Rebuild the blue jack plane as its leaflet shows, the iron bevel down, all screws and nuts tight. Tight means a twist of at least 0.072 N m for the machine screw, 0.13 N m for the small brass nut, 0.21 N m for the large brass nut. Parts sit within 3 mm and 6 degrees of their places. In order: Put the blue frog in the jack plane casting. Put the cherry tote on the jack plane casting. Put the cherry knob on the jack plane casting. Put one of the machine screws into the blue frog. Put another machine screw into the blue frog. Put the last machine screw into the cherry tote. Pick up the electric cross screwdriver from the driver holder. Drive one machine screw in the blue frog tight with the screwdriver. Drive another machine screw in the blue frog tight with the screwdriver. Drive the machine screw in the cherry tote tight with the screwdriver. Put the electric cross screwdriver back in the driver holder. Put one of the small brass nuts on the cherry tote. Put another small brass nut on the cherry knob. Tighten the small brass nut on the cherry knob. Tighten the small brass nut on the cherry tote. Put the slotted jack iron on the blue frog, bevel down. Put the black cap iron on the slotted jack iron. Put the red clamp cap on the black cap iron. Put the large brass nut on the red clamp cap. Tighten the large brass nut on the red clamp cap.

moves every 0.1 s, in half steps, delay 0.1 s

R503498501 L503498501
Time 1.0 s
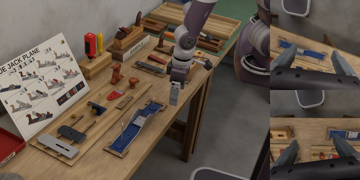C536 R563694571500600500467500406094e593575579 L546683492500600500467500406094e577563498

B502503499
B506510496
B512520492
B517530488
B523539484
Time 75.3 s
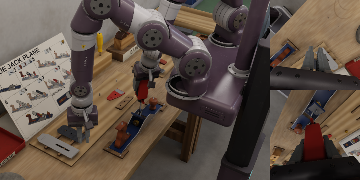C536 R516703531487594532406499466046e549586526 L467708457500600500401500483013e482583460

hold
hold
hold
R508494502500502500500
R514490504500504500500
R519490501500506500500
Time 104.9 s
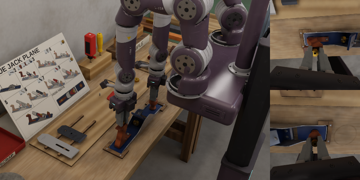C536 R531731550500600500531500595016e541604549 L498719493499600500570500572017e507592488

hold
hold
R502502499
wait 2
R502502499500544500500 L504502500500544500500
R502502499500590500500 L504502500500590500500
R502502499498608501500 L504502500500608500500
R502502499498608501500 L504502500499610498500
R502502499500608500500 L504502500499610498500
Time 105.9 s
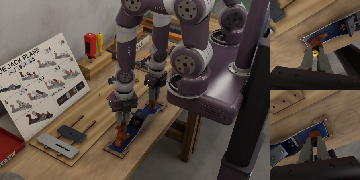C536 R531731550500600500575500566016e540604550 L498719493499600501596501526017e508592488

R502502499500610500500 L504502500500610500500
R502502499500610500500 L503502501500610500500
R502502499500610500500 L502502499498610501500e497502502
R502502499500610500500 L503502498500610500500
R502502499500610500500 L503502498500608500500
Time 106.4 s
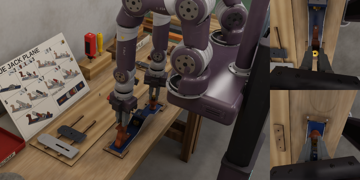C536 R532731550500600500596500470016e540604549 L498719493499600500572501431017e508593488

R502502499500610500500 L503502501499608498500
R502502499500608500500 L502500499498610501500
R502502499498608501500 L502500499498610501500
R499500498498610501500 L502500499498608501500
R500502500500610500500 L503500501500608500500
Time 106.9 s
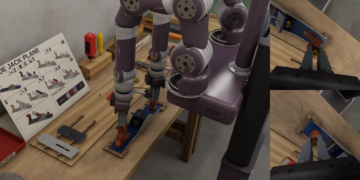C536 R532731550500600500525500403016e541605549 L498719493499600500478500402017e507592488

R500502500500608500500 L502500499500608500500
R500502500498608501500 L502500499498608501500
R500500500498610501500 L502500499498608501500
R500500500500610500500 L503500501498608501500
R500500500500610500500 L503500501498606501500
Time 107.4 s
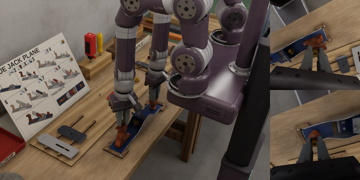C536 R532731549500600500430500429016e540605549 L498719493500600501405500469017e507593488

R500500500501608502500 L503498501500606500500
R500500500501608502500 L503498501500608500500
R500500500498608501500 L503498501500608500500
R500500500498608501500 L503498501500608500500
R500500500501608502500 L503498501499608503500
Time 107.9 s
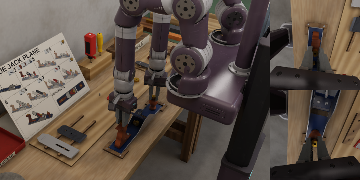C536 R531731549500600500403500523016e540605550 L498719493500600500424500565017e507592489

R500500500501608502500 L503498501499606503500
R500500500500608500500 L503498501500606500500
R500500500500600500500 L503498501500600500500
R500500500501562502500 L503498501500562500500
hold
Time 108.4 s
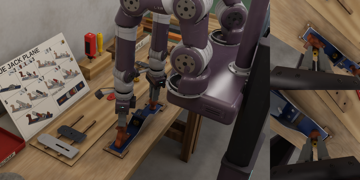C536 R531731550500600500467500595016e540605550 L498719493499600500514500599017e507593488

R502500499500502500500 L503498501500502500500
hold
hold
R502500499500500500514 L503498501500498500515
R502500499500500500507 L503498501500500500507
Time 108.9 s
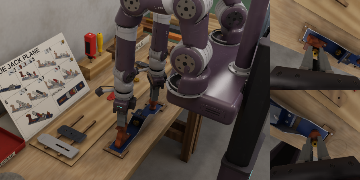C536 R531731550500600500477500597016e540605549 L498719493499600500523500597017e507593488

L502498499500500500500
L502498499
R503498501498490501500 L502498499500492500500
R503498501498452501500 L503498501500454500500
R503500501501414502500 L503500501500412500500
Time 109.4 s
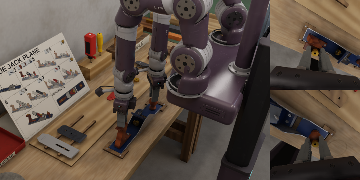C536 R531731549500600500474500597023e540605550 L498719493500600500521500598024e507592488

R503500501501394502500 L502500499500394500500
R502498499500390500500 L503498498500390500500
R502498499502392499500 L504498500500390500500
R502498499500392500500 L503500501500392500500
R503498501500392500500 L500500500500392500500
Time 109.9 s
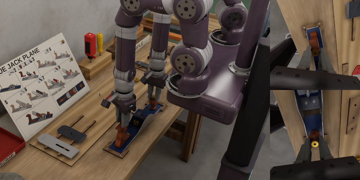C536 R531731549500600500407500536023e541605549 L499719493500600500433500574024e507592489

R503500501500392500500 L502498499500392500500
R502500499500392500500 L502498499500392500500
R502498499500392500500 L503498501500392500500
R502498499500392500500 L503498501502392499500
R503500501500392500500 L504500500502392499500
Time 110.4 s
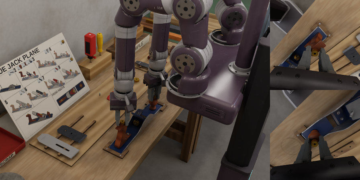C536 R531731549500600500421500438023e541605549 L498719493500600500402500480024e507592489

R503500501500392500500 L502500499500392500500
R502498499500392500500 L502498499500392500500
R502498499502392499500 L503498501500392500500
R503500501503392501500 L503500501500392500500
R503500501500392500500 L502500499500392500500
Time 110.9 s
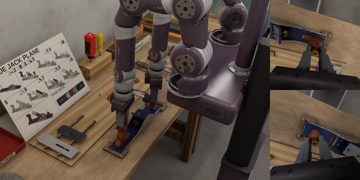C536 R531731549500600500513500401023e540605549 L499719493500600500467500406024e507593489

R503498501500392500500 L503498498500392500500
R503498501500392500500 L503498501501392502500
R503500498500392500500 L503498501501392502500
R503500498500392500500 L502498499500392500500
R503498501500392500500 L502498499502392499500
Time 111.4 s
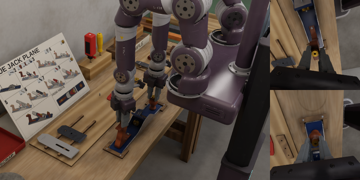C536 R531731549500600500592500460023e540605549 L499719493500600500564500423024e507593489

R501498502501392502500 L503498501502392499500
R503498501501392502500 L503498501500392500500
R502498499500392500500 L503498501500392500500
R502498499500392500500 L500498500500392500500
R500498500500392500500 L502498499500392500500
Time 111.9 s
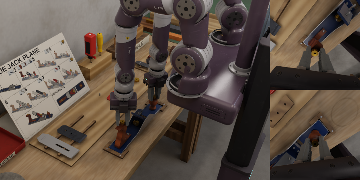C536 R532731550500600500581500559023e540605550 L499719493500600500599500516024e507593488

R502500499500400500500 L502498499500400500500
R503500498500438500500 L503500501500438500500
R502498499501478502500 L503500501500478500500
hold
R503498501
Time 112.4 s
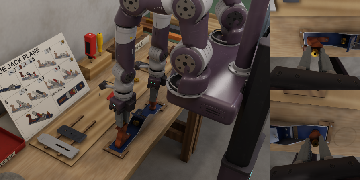C536 R531731549500600500524500597023e541605549 L498719493500600500565500576024e507593488

hold
R503500501500502500488 L502498499500502500488
hold
hold
hold
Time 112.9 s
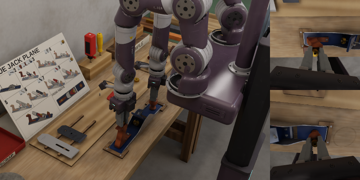C536 R531731550500600500525500597017e541605549 L498719493500600501566499575017e507593488

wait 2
R503500501500508500500 L502498499499508503500
R503498501500546500500 L502498499499546503500
R503498501500586500500 L502498499500586500500
R503498501500606500500 L502498499500606500500
R503498501500610500500 L502498499500610500500
